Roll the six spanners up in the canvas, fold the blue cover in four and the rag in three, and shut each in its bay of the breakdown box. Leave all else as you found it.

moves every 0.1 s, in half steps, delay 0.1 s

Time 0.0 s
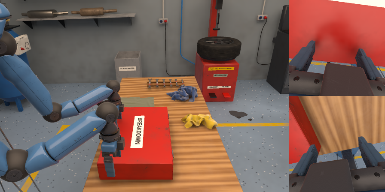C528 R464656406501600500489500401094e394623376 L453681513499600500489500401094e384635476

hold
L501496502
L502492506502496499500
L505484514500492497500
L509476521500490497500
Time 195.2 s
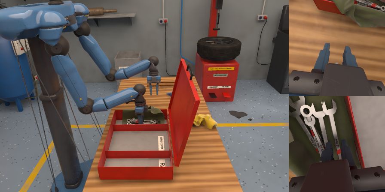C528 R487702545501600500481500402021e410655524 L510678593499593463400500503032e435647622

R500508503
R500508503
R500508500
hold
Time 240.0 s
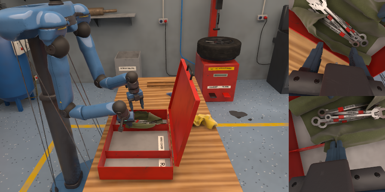C528 R470695531516582554599488490002e384658519 L481685559508599507409510461059e419652604

L510496497503466498500
L509496498503466498492
L512496499502464496500
L512498499502466496492
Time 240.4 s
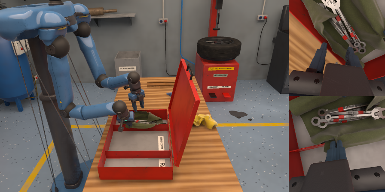C528 R470695531516582554599488490002e384658519 L484684558507599511425513435043e422650601

L512498499503466498500
L510498497502464499495
L510500497502466499500
L510502497503466498500
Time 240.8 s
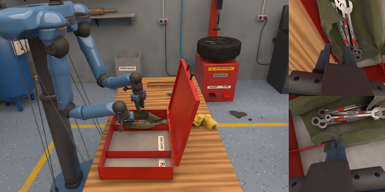C528 R470695531516582554599488490002e384658519 L486684558506599514443515419030e424648599

L513500497502464496500
L513500497502466496500
L512502499502466496500
L509504498502466499500
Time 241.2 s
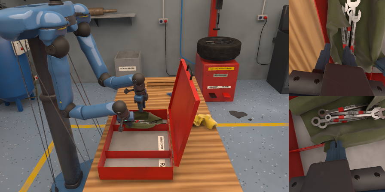C528 R470695531516582554599488490002e384658519 L489685557504598518467518407030e427646597

L508504497502470499500
L506502498502474499500
L502504499502480499500
L499502498502486499500
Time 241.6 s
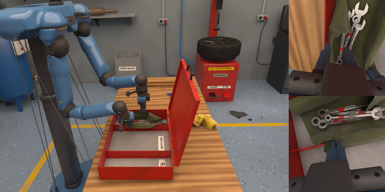C528 R470695531516582554599488490002e384658519 L491686556500598520490520402030e430644595

L497500500502492499500
hold
hold
L500500500
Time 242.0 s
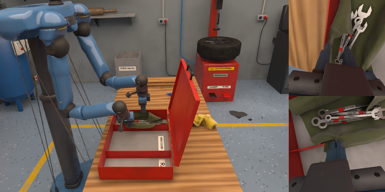C528 R470695531516582554599488490002e384658519 L490686556500598521497521402030e430644595

hold
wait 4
L501508504
L501516507
L499524508
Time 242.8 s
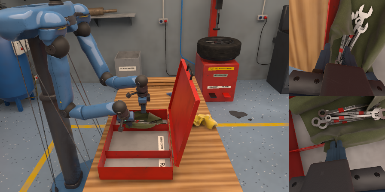C528 R470695531516582554599488490002e384658519 L491687557500598521497521402030e430644595

L499528508
L499526506
L500520503
L500514503
